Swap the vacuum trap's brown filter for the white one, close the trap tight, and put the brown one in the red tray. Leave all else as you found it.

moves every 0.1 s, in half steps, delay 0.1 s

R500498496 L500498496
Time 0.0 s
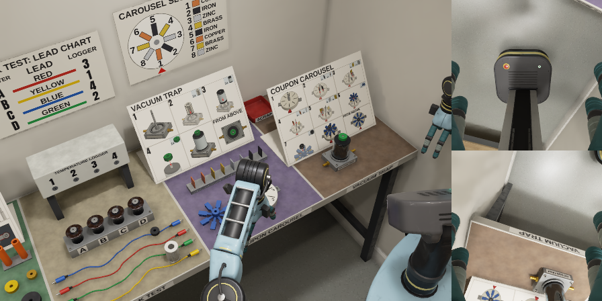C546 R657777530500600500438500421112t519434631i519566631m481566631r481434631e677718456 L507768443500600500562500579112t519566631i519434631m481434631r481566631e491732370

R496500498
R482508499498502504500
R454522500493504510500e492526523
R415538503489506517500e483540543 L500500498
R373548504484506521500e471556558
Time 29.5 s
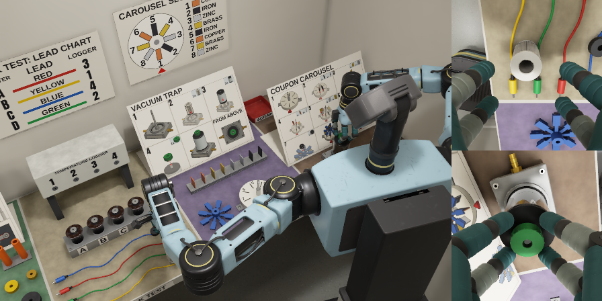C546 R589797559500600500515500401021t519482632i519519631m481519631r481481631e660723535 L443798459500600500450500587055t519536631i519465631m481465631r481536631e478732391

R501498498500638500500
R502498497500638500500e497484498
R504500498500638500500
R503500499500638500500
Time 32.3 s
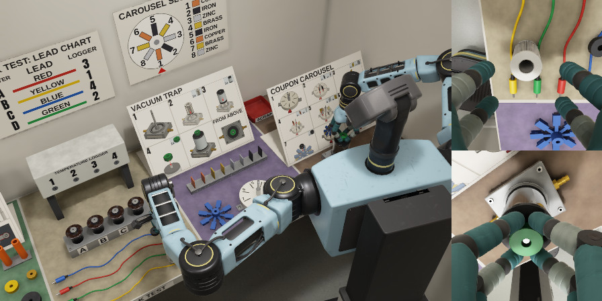C546 R589797559500600500600500500001t519492631i519509631m481510631r481490631e654710533 L443798459500600500450500587055t519536631i519465631m481465631r481536631e478731391

R504498498502406501500i500488494m500486494e508512502
R504498498502376501500
R504498498500364500500t499507497
R503498499500362500500e507516504
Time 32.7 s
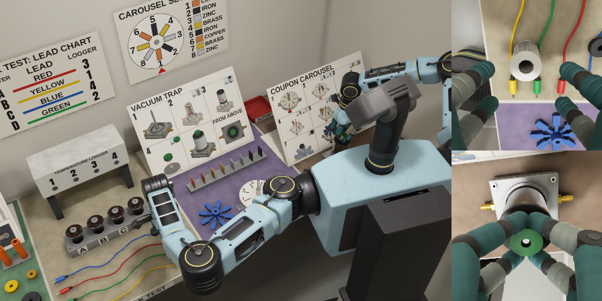C546 R589797559500600500586500551000t519495630i519508630m481509630r481490631e655712533 L443798459500600500450500587055t519536631i519465631m481465631r481536631e478732391

R504498498500362500500
R504498498500362500500
R504498498500362500500e507516504
R504498498500362500500
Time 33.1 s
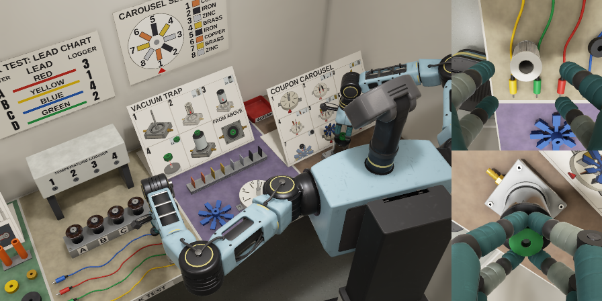C546 R589797559500600501520499598000t519495630i519508630m481509630r481490630e656715534 L443798458500600500450500587055t519536631i519465631m481465631r481536631e478732391

R504498498499362502500e505512503
R504498498499362502500
R504498500500362500500
R505498499500362500500e503512502
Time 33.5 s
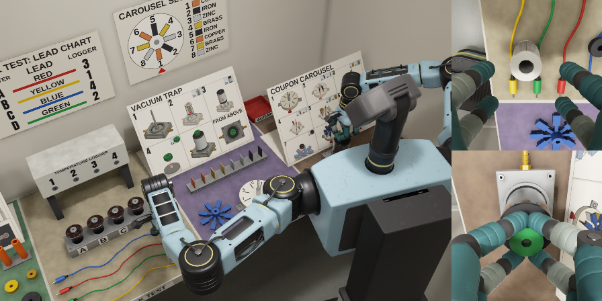C546 R589797559500600500441500581000t519495630i519508630m481509630r481490630e658717535 L443798458500600500450500587055t519536631i519465631m481465631r481536631e478731391

R504498500500364500500
R504498500500364500500
R504498500500362500500e502508501
R504498500500362500500
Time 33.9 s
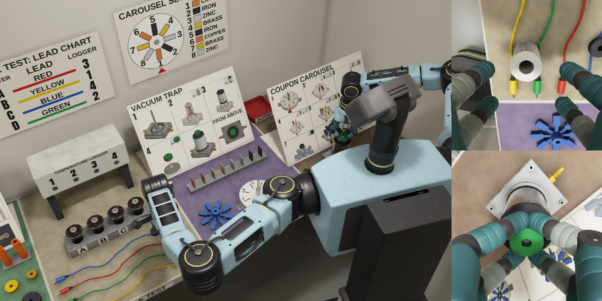C546 R589797559500600500401500512000t519495630i519508630m481509630r481491630e659720535 L443798458500600500450500587055t519536631i519465631m481465631r481536631e478731391

R503496499500362500500
R503498499500362500500e502506501
R503498499500362500500
R503498499500362500500
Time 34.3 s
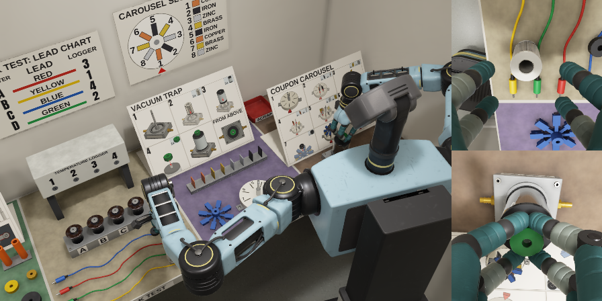C546 R589797559500600500424499435000t519495630i519508630m481509630r481491630e659722535 L443798459500600500450500587055t519536631i519465631m481465631r481536631e478731391

R503496499500362500500e502508501
R503496499502362501500
R503498499502362501500
R503498499500362500500e502506501
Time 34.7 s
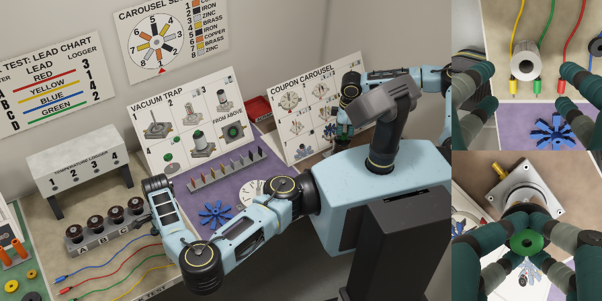C546 R589797559500600500497500400000t519495630i519508630m481509630r481491630e660723535 L443798459500600500450500587055t519536631i519465631m481465631r481536631e478731391

R503498499500362500500
R503498499500362500500
R503498499502372501500t499506497m500488494r500513494e500502500
R503496499502408501500t499501499i500494497m500493497r500507497
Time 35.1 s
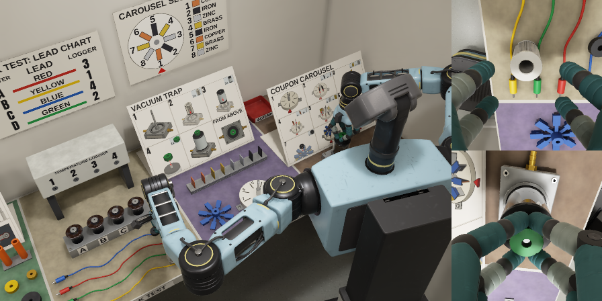C546 R589797559500600499571499430000t519495630i519508630m481509630r481491630e660725536 L443798458500600500450500587055t519536631i519465631m481465631r481536631e478731391

R503496499500460500500t499493501i500503500m500502500r500498500
R503498499500532500500t499488501i500509501m500508500r500493500
R503498499500588500500t499488501i500510501m500509500r500492500
R503498499500624500500t499491501i500509501m500508501r500492501e498492499
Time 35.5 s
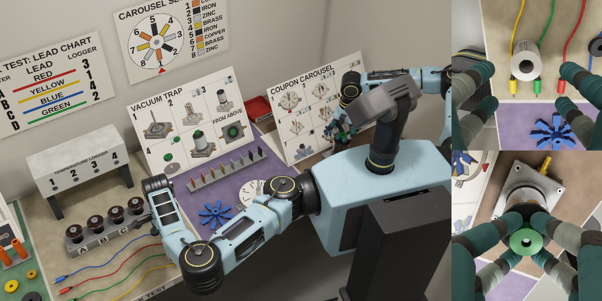C546 R589796559500600500581500442011t519486631i519513630m481513631r481487631e660725535 L443798458500600500450500587055t519536631i519465631m481465631r481536631e478731391

R503500499500636500500t500497500i500503500m500504500r500496500
R501500498500638500500t500501500m500501500r500499500
R502500497500638500500i500499500m500499500r500501500e498492499
R502498497500638500500t500501500
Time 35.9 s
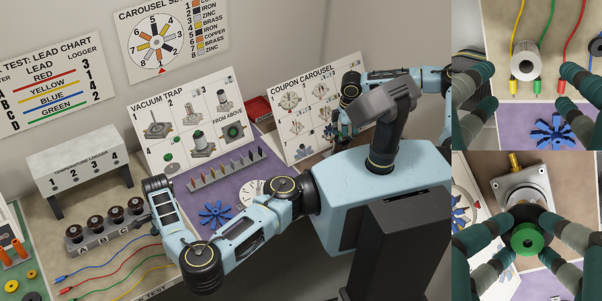C546 R589796559500600500514500401020t518482631i519518631m481518631r481481631e660724535 L443798458500600500450500587055t519536631i519465631m481465631r481536631e478732391

R503498499500638500500e496490500
R503500499500638500500
R503500499500638500500e496490500
R503500499500640500500
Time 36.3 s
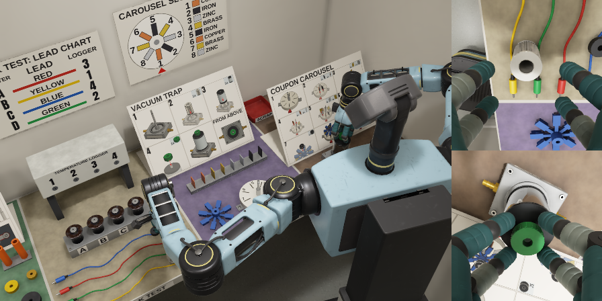C546 R589796559500600500437500423019t518483631i519518631m481517631r481482631e660722535 L443798458500600500450500587055t519536631i519465631m481465631r481536631e478731391

R501498498500640500500e494486499
R503498499500638500500
R504498498500638500500e494488499
R504498498500638500500
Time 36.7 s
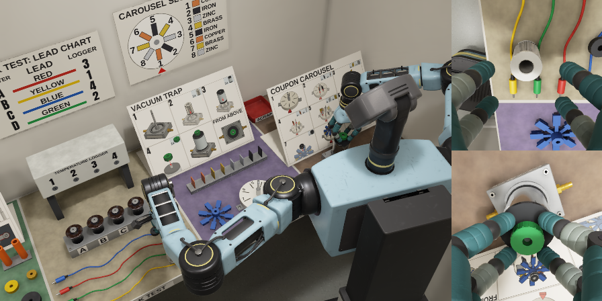C546 R589796559500600500400500495019t518483631i519518631m481517631r481482631e659720535 L443798458500600500450500587055t519536631i519465631m481465631r481536631e478731391

R503500499500638500500e494488499
R501500498500638500500
R501498498502638501500e492484498
R503498499502638501500
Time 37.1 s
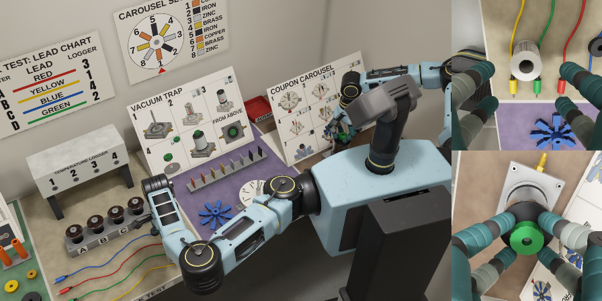C546 R589796559500600500429500570019t518483631i519518631m481517631r481482631e658718535 L443798458500600500450500587055t519536631i519465631m481465631r481536631e478731391

R503498499502638501500e493480496
R503500499500640500500
R504498498500640500500
R504500498500640500500e492486498
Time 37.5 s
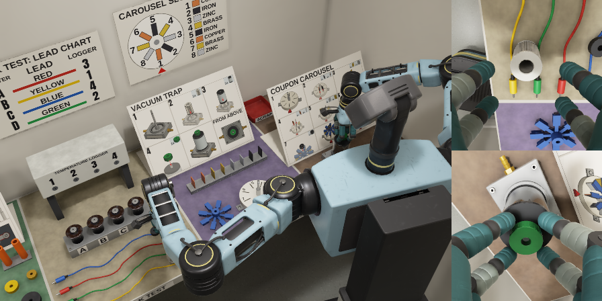C546 R589796559500600500505500600019t518483631i519518631m481517631r481482631e657715534 L443798458500600500450500587055t519536631i519465631m481465631r481536631e478731391

R501498498502638501500
R501500498500638500500e489480496
R501500498500638500500t500505500i500495500m500495500r500505500
R503498499500638500500
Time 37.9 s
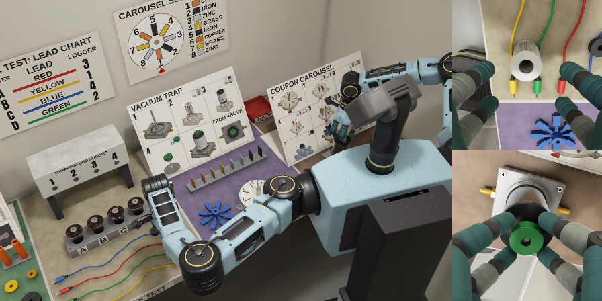C546 R589796559500600500577500564019t518483631i519517631m481517631r481483631e656713534 L443798458500600500450500587055t519536631i519465631m481465631r481536631e478731391

R503498499500628500500t500505500i500495500m500495500r500505500e489482496
R503498499500588500500t500505500i500495500m500495500r500505500
Rt500501500i500495500m500495500r500505500
Rt500499500i500495500m500500499r500499500
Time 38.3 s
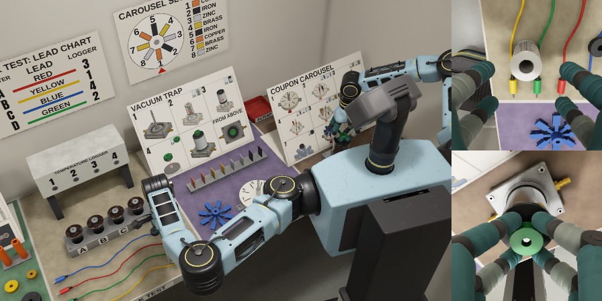C546 R589796559500600499600500502007t518489631i519511631m481512631r481488631e654710533 L443798458500600500450500587055t519536631i519465631m481465631r481536631e478731391

Rt500503499i500496498m500495498r500504498
R503500499t500508497i500491495m500490495r500510495
R503500499502490501500t500511495i500487493m500485493r500515493
R503498499502450501500t500509496m500487494
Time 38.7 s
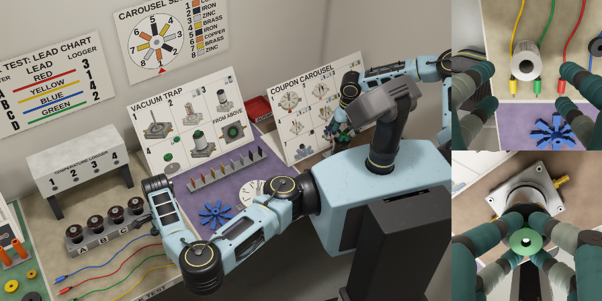C546 R589796559500600499600500500002t519490630i519509630m481509630r481490630e654710533 L443798458500600500450500587055t519536631i519465631m481465631r481536631e478731391

R503498499500408500500
R503498499500376500500e507516504
R503496499500366500500
R503496499500362500500
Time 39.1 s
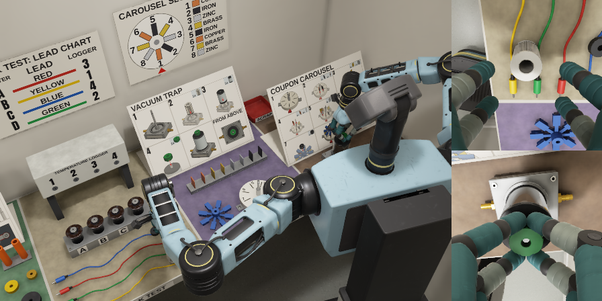C546 R589797559500600500586500551000t519492630i519508630m481507629r481491630e655712534 L443798459500600500450500587055t519536631i519465631m481465631r481536631e478731391

R503496499500362500500e510516503
R503496499499362502500
R504498498499362502500e508512502
R504498498500364500500
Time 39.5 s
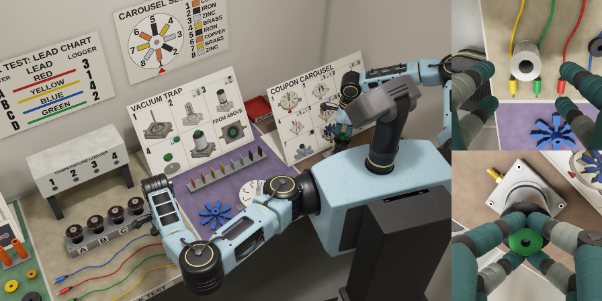C546 R589796559500600500521500598000t519492630i519508630m481507629r481491630e657715534 L443798459500600500450500587055t519536631i519465631m481465631r481536631e478731391

R504496498502364501500
R504496498500362500500e503510502
R504496498500362500500
R504496498500362500500
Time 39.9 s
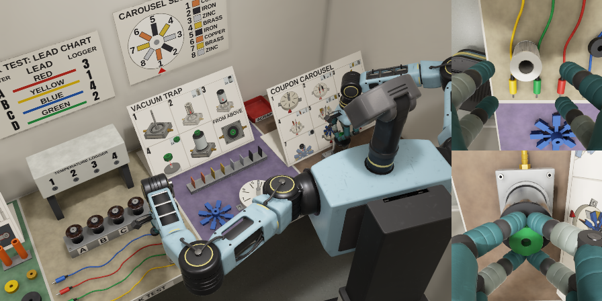C546 R589796559500600500442500582000t519492629i519508630m481507629r481492630e658717535 L443798459500600500450500587055t519536631i519465631m481465631r481536631e478731391

R504496498500362500500e503512502
R504496498500362500500
R504496498500362500500
R503494499500364500500e501512503
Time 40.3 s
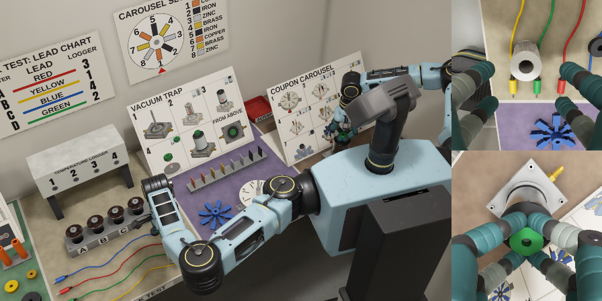C546 R589796559500600500401500513000t519493629i519508630m481507629r481492630e659719535 L443798459500600500450500587055t519536631i519465631m481465631r481536631e478731391

R503494499500364500500
R504494500500362500500e499506502
R504494500500362500500
R503492499500362500500e500502500
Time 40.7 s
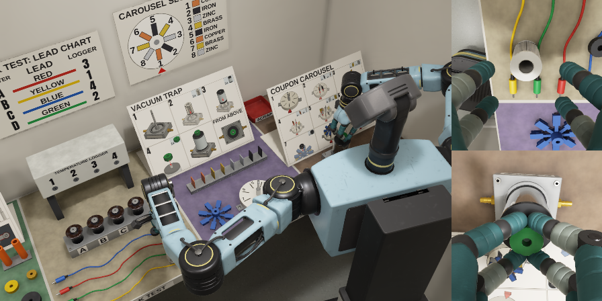C546 R589796559500600500423500436000t519493629i519508630m481507630r481492630e660722535 L443798459500600500450500587055t519536631i519465631m481465631r481536631e478731391

R503492499500362500500e499506502
R503492499500362500500e500500500
R504490500502364501500
R504496498502364501500
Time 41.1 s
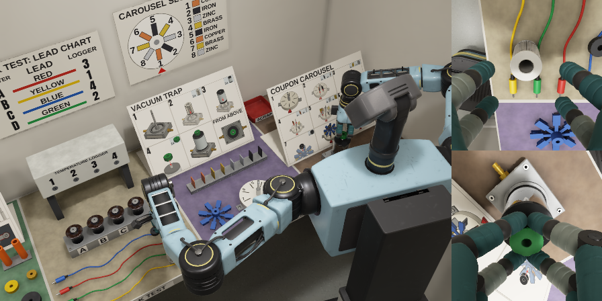C546 R589795559500600499495499400000t519493629i519508630m481507630r481492630e660723535 L443798458500600500450500587055t519536631i519465631m481465631r481536631e478731391

R503498499500374500500
R503498499500412500500
R503498499
hold
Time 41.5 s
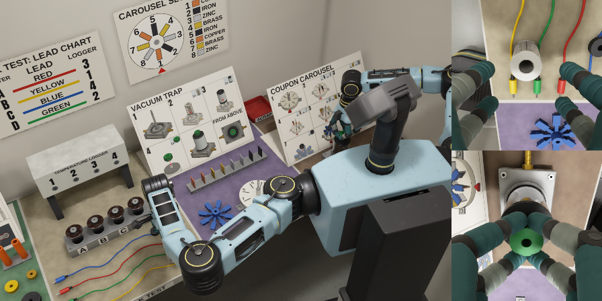C546 R589795559500600499558499418000t519493629i519508630m481507629r481492630e660724535 L443798459500600500450500587055t519536631i519465631m481465631r481536631e478731391

hold
hold
R499478493e497484498
R494460483500504500500e498476496
R476464449500512500500e487474499
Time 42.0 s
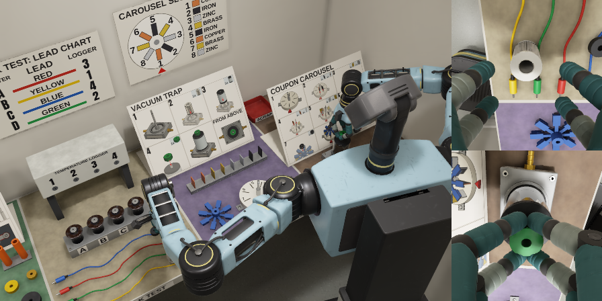C546 R589794559500600500560500420000t519493629i519508630m481507629r481492630e660724535 L443798459500600500450500587055t519536631i519465631m481465631r481536631e478731391

R457484413500520500500e475482504
R445508390500524500500e458490508
R443526387500526500500e452500512
R453558402500522500500e448516514
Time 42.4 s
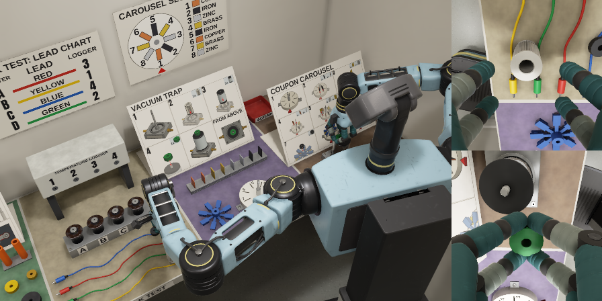C546 R583790547500600500552500415000t519493629i519508630m481507629r481492630e657720536 L443798458500600500450500587055t519536631i519465631m481465631r481536631e478731391

R464588422497518501500e445530515
R479614451
R491624476499506502500
R500616491
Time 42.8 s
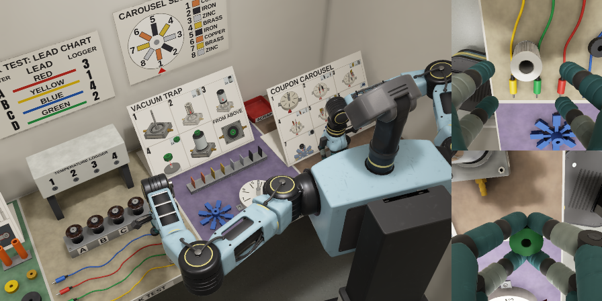C546 R575804533501600500542500409000t519493629i519508630m481507629r481492630e648724538 L443798458500600500450500587055t519536631i519465631m481465631r481536631e478731391

R504598498
R504572498
R503550499
R503526499
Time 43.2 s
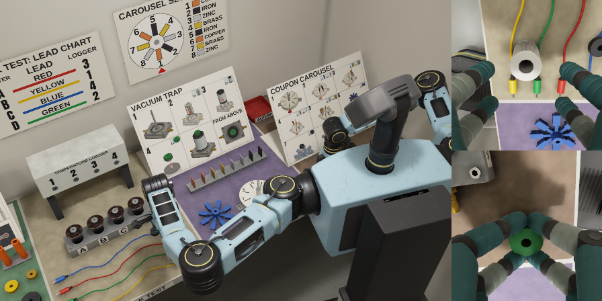C546 R575821532501600500541499409000t519493629i519508630m481507629r481492629e644734539 L443798459500600500450500587055t519536631i519465631m481465631r481536631e478731391

hold
hold
Rr500511495
R503504499t499501499i500495497m500496497r500505497
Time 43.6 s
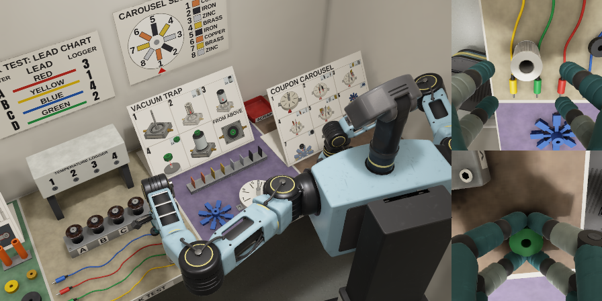C546 R575824532500600500541500409000t519493629i519508629m481507629r481492629e643736539 L443798458500600500450500587055t519536631i519465631m481465631r481536631e478731391

Rt499491501i500506500m500507500r500493500e497496501
Rt499485502i500514502m500515502r500486502
Rt499485502i500516502m500516502r500485502
Rt500488501i500514502m500514502r500486502
Rt500491501i500510501m500506501r500490501
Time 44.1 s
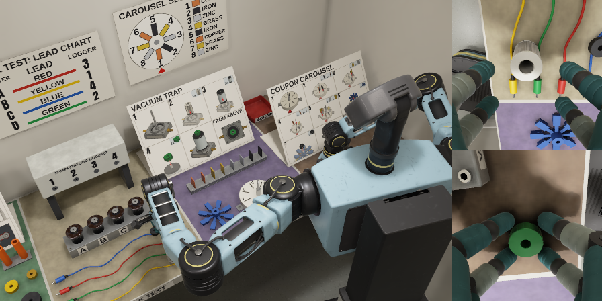C546 R575825532500600500541500409023t518480630i519519630m481520630r481481630e643735539 L443798458500600500450500587055t519536631i519465631m481465631r481536631e478731391

Rt500493501i500508501r500492501
Rm500502501
Rt500501500i500497500m500497500r500503500
Rt500507498i500488497m500491497r500511497
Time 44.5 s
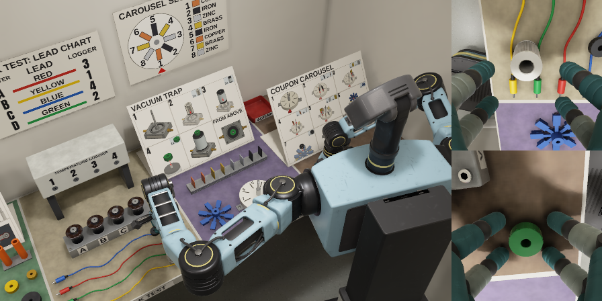C546 R575825532500600500541500409035t519474631i519525631m481523631r481475631e643735539 L443798458500600500450500587055t519536631i519465631m481465631r481536631e478731391

Rt500511497i500482495m500485495r500517495
R503498499r500515496
R501480498t500496502i500507502m500508502r500494502
R501454498i500513504r500488504
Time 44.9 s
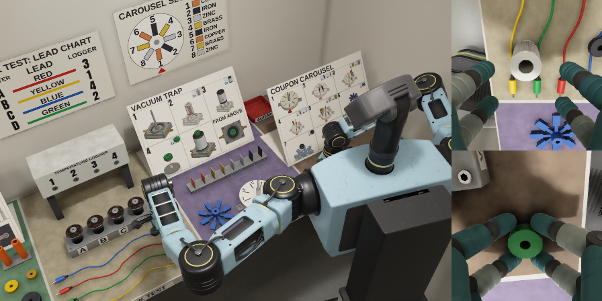C546 R575825532500600500541500409011t519484628i519511627m481511627r481488628e643735539 L443798459500600500450500587055t519536631i519465631m481465631r481536631e478731391

R503424499t500494502i500514504m500513504r500487504
R503400499i500506501m500505501r500495501
R503384499i500501500e523438492
R503380502
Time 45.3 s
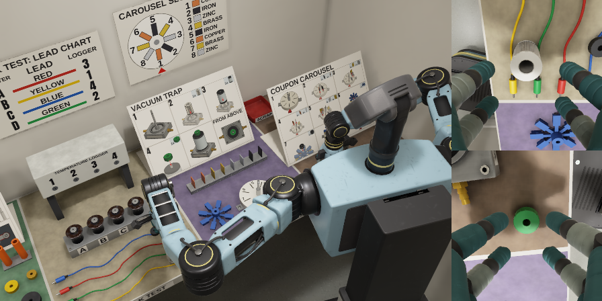C546 R575811532500600500541500409031t519477631i519524631m481523631r481476631e646730539 L443798458500600500450500587055t519536631i519465631m481465631r481536631e478731391

R512384519
R523398541t500494500i500506500m500506500r500494500
R539428568t500485500i500515500m500515500r500485500
R551460589
